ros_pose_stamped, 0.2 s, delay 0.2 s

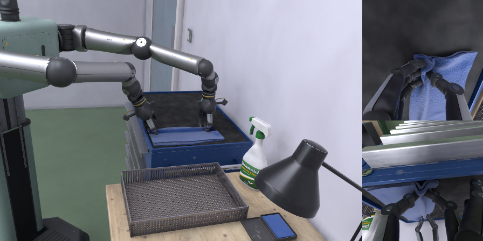R 509 311 81, 30 35 -89, -71 71 4, 6, tips 0 -15 144, 23 96 134, 0 9 147, -23 95 136. L 683 487 82, 3 2 -100, 69 -73 0, 9, tips 0 16 145, 23 -3 147, 0 -11 146, -23 -6 147. Camera 1200 -774 725, -42 81 -42, 87 49 8
right_pose: {position: {x: 0.5092, y: 0.3113, z: 0.0808}, orientation: {x: -0.367, y: 0.900, z: 0.107, w: 0.212}}
right_gripper: {position: 0.0065}
right_thumb: {thumb_x: 0.0000, thumb_y: -0.0149, thumb_z: 0.1443}
right_index: {index_x: 0.0230, index_y: 0.0961, index_z: 0.1344}
right_middle: {middle_x: 0.0000, middle_y: 0.0093, middle_z: 0.1468}
right_ring: {ring_x: -0.0230, ring_y: 0.0949, ring_z: 0.1356}
left_pose: {position: {x: 0.6829, y: 0.4871, z: 0.0825}, orientation: {x: -0.929, y: -0.369, z: -0.020, w: 0.005}}
left_gripper: {position: 0.0092}
left_thumb: {thumb_x: 0.0000, thumb_y: 0.0160, thumb_z: 0.1452}
left_index: {index_x: 0.0230, index_y: -0.0032, index_z: 0.1472}
left_middle: {middle_x: 0.0000, middle_y: -0.0110, middle_z: 0.1462}
left_ring: {ring_x: -0.0230, ring_y: -0.0056, ring_z: 0.1468}

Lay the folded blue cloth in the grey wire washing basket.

right_pose: {position: {x: 0.5106, y: 0.3107, z: 0.0840}, orientation: {x: -0.367, y: 0.900, z: 0.106, w: 0.210}}
right_gripper: {position: 0.0005}
right_thumb: {thumb_x: 0.0000, thumb_y: -0.0103, thumb_z: 0.1433}
right_index: {index_x: 0.0230, index_y: 0.0848, index_z: 0.1415}
right_middle: {middle_x: 0.0000, middle_y: 0.0003, middle_z: 0.1428}
right_ring: {ring_x: -0.0230, ring_y: 0.0918, ring_z: 0.1387}
left_pose: {position: {x: 0.6844, y: 0.4856, z: 0.0842}, orientation: {x: -0.929, y: -0.369, z: -0.019, w: 0.003}}
left_gripper: {position: 0.0000}
left_thumb: {thumb_x: 0.0000, thumb_y: 0.0095, thumb_z: 0.1427}
left_index: {index_x: 0.0230, index_y: 0.0002, index_z: 0.1452}
left_middle: {middle_x: 0.0000, middle_y: -0.0084, middle_z: 0.1457}
left_ring: {ring_x: -0.0230, ring_y: -0.0034, ring_z: 0.1461}
